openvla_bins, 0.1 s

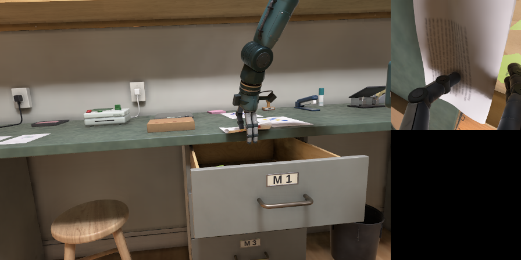R 147 -7 768, -6 82 56, 28 56 -78, 56, tips 0 -1 118, 10 70 120, -10 70 120. Camera 336, -5 -98 -18

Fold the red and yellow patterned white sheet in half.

127 127 132 117 132 126 138 128 128 128 128 128 128 128 128 128
